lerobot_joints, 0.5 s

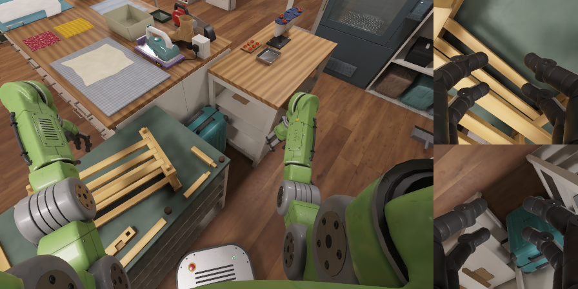R joints 24 2 40 65 134 135 11, 508 -362 89, 5 7 -100, -10 99 6, 36, tips 18 -26 146, 18 26 147, -18 26 147, -18 -26 146. L joints 22 7 83 16 125 133 -98, 533 403 214, -4 10 -99, 90 -43 -8, 35, tips 19 26 147, 18 -26 147, -18 -26 147, -18 26 147. Torso joints 766. Base. Camera 107 -15 800, 53 -10 -84, -19 -98 0
{"right_j1.pos": 23.8, "right_j2.pos": 2.4, "right_j3.pos": 39.8, "right_j4.pos": 65.5, "right_j5.pos": 134.3, "right_j6.pos": 135.3, "right_j7.pos": 11.4, "right_grip.pos": 29, "right_thumb_x.pos": 18.1, "right_thumb_y.pos": -26.2, "right_thumb_z.pos": 146.3, "right_index_x.pos": 18.4, "right_index_y.pos": 25.8, "right_index_z.pos": 146.7, "right_middle_x.pos": -18.4, "right_middle_y.pos": 25.6, "right_middle_z.pos": 146.9, "right_ring_x.pos": -18.4, "right_ring_y.pos": -26.0, "right_ring_z.pos": 146.5, "left_j1.pos": 21.7, "left_j2.pos": 6.7, "left_j3.pos": 82.9, "left_j4.pos": 15.8, "left_j5.pos": 125.0, "left_j6.pos": 132.7, "left_j7.pos": -98.1, "left_grip.pos": 28, "left_thumb_x.pos": 18.7, "left_thumb_y.pos": 25.6, "left_thumb_z.pos": 146.8, "left_index_x.pos": 18.4, "left_index_y.pos": -25.8, "left_index_z.pos": 146.7, "left_middle_x.pos": -18.4, "left_middle_y.pos": -26.0, "left_middle_z.pos": 146.8, "left_ring_x.pos": -18.4, "left_ring_y.pos": 26.3, "left_ring_z.pos": 146.9, "t1.pos": 766.2, "forward.pos": 0.0, "left.pos": 0.0, "turn_left.pos": 0.0}

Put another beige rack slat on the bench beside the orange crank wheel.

{"right_j1.pos": 23.7, "right_j2.pos": 2.0, "right_j3.pos": 40.1, "right_j4.pos": 65.8, "right_j5.pos": 134.1, "right_j6.pos": 135.5, "right_j7.pos": 11.4, "right_grip.pos": 29, "right_thumb_x.pos": 18.1, "right_thumb_y.pos": -26.2, "right_thumb_z.pos": 146.3, "right_index_x.pos": 18.4, "right_index_y.pos": 26.0, "right_index_z.pos": 146.8, "right_middle_x.pos": -18.4, "right_middle_y.pos": 25.6, "right_middle_z.pos": 147.0, "right_ring_x.pos": -18.4, "right_ring_y.pos": -26.1, "right_ring_z.pos": 146.4, "left_j1.pos": 21.8, "left_j2.pos": 6.4, "left_j3.pos": 83.3, "left_j4.pos": 15.8, "left_j5.pos": 124.9, "left_j6.pos": 132.8, "left_j7.pos": -98.3, "left_grip.pos": 28, "left_thumb_x.pos": 18.7, "left_thumb_y.pos": 25.6, "left_thumb_z.pos": 146.9, "left_index_x.pos": 18.4, "left_index_y.pos": -25.7, "left_index_z.pos": 146.7, "left_middle_x.pos": -18.4, "left_middle_y.pos": -25.9, "left_middle_z.pos": 146.9, "left_ring_x.pos": -18.4, "left_ring_y.pos": 25.7, "left_ring_z.pos": 146.5, "t1.pos": 766.2, "forward.pos": 21.0, "left.pos": -10.9, "turn_left.pos": -4.3}
